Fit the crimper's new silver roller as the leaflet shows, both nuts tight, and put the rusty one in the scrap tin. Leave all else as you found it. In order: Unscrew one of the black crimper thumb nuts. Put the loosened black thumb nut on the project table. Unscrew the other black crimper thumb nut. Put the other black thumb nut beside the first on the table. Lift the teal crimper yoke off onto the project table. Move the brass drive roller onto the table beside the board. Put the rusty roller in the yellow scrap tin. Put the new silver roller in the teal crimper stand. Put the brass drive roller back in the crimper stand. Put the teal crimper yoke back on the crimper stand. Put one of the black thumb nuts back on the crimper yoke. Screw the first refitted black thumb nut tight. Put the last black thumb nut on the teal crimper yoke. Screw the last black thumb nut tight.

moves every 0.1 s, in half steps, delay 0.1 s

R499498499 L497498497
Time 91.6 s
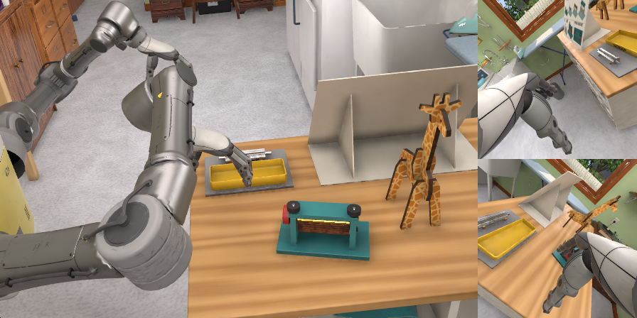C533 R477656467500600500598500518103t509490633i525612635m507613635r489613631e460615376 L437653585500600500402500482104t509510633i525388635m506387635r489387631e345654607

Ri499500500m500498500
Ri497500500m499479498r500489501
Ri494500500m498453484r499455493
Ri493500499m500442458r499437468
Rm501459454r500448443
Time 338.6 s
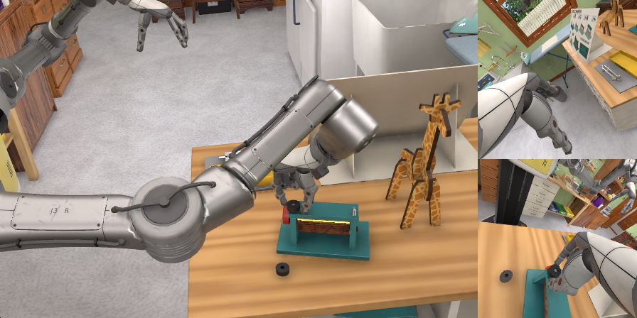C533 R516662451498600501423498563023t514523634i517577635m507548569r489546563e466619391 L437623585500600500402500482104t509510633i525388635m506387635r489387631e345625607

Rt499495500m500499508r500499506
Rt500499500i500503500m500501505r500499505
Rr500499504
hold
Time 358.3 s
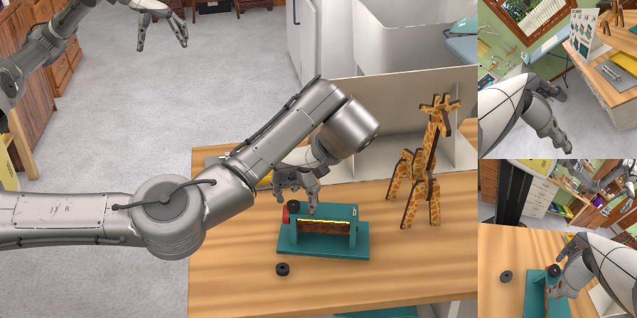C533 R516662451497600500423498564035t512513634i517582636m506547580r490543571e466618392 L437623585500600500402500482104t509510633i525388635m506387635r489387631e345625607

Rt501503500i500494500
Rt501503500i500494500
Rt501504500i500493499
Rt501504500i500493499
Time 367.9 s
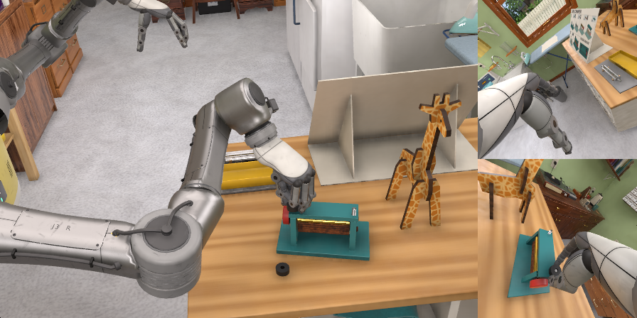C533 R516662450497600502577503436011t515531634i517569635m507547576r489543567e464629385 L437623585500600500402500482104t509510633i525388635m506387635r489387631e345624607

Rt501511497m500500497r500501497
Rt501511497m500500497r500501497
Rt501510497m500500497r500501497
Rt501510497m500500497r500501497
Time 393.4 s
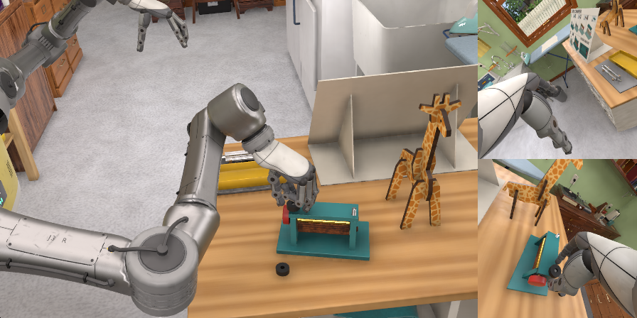C533 R516661450498600502586503449021t514524634i516577636m507547580r489544571e463633383 L437623585500600500402500482104t509510633i525388635m506387635r489387631e345624607

R497500497497526500500
hold
R497498497
hold
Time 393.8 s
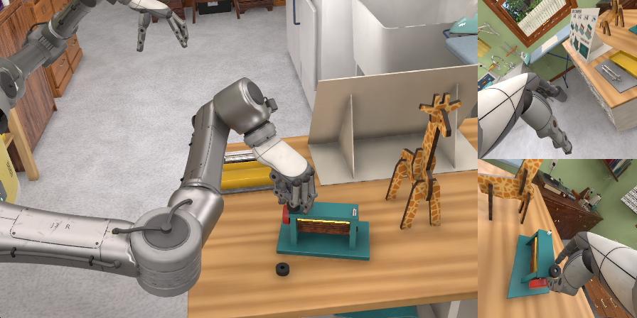C533 R516662450499600501577502436021t514524634i516577636m507547580r489544571e464628385 L437623585500600500402500482104t509510633i525388635m506387635r489387631e345624607

R497498497
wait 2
Ri500498499
Rt501504500i500494499
Rt501505500i500494500
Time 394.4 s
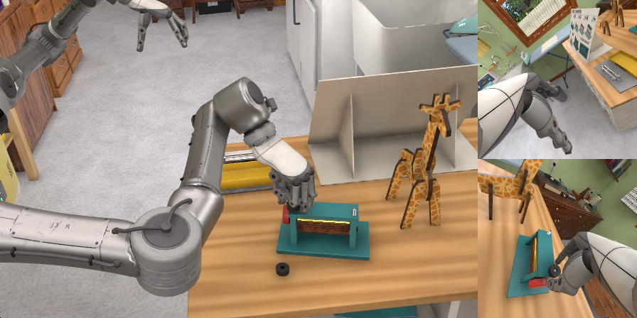C533 R516661450498600501577502436019t514525634i516575635m507547580r489544571e464628385 L437623585500600500402500482104t509510633i525388635m506387635r489387631e345624607

Ri500496500
Rt501504500i500496500
Ri500495500
Rt500499500i500498500
Rt500503499i500497499m500500499
Rt500508498i501493497m500500497r500500498
Rt501511497i502489497m500500496r500500497
Rt501511497r500500497
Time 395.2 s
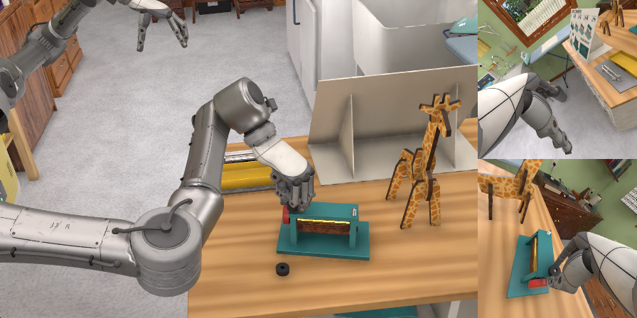C533 R516661450498600501577502436012t515530634i517570635m507547578r489544570e464628385 L437623585500600500402500482104t509510633i525388635m506387635r489387631e345624607

R497498497t500510498m500500497r500500497
Rt501510498i501490497m500500497r500500497
Rt501510498m500500497r500500497
Rt501510497m500500497r500501497
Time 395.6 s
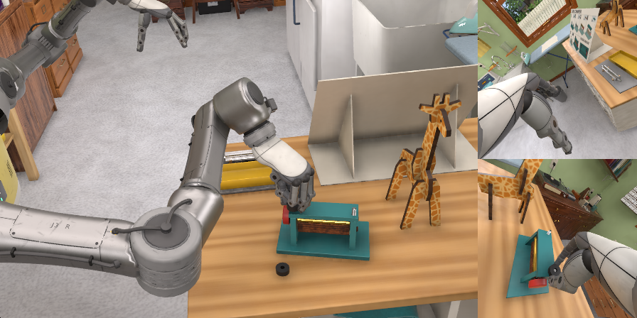C533 R516661450498600501577502436011t515531634i517570635m507548574r489544566e464628385 L437623585500600500402500482104t509510633i525388635m506387635r489387631e345624607

Rt500510497m500500497r500501497
Rt500510497m500500497r500501497
Rt500510498m500500497
Rt500510498m500500497r500501498
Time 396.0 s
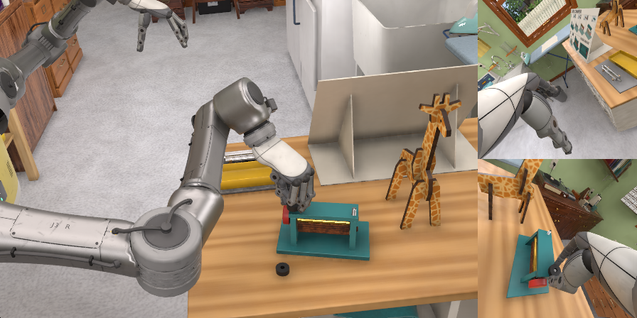C533 R516662450498600501577502436011t515531634i517569635m507548571r489545562e464628385 L437623585500600500402500482104t509510633i525388635m506387635r489387631e345624607

R499498499500490500500
R499498499501460501500
R499498496503434500500
R499498496503422500500
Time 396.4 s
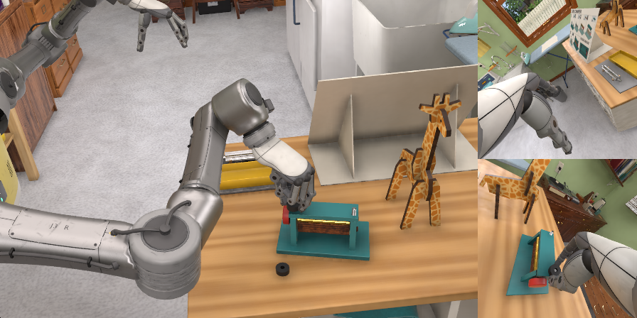C533 R516662450497600500587502452011t515531634i516570635m507548568r489546560e463627378 L437623585500600500402500482104t509510633i525388635m506387635r489387631e345625607

R499498496503418500500t501510497m500501500r500501500
R499498496504420499500t500510497
R497498497504420499500t500510497
R497498497504420499500t500510498
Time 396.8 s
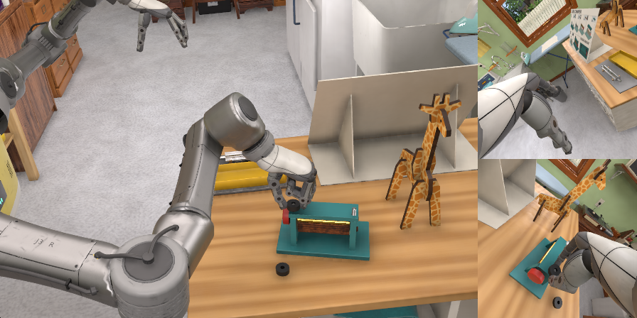C533 R516662450498600500600502508011t515531634i516570635m507548568r489547560e460627364 L437623585500600500402500482104t509510633i525388635m506387635r489387631e345625607

R499498496506418500500t500509498
R499498496506418500500t500509498
R499496496504424499500t500509498
R499498496503432500500t500509498
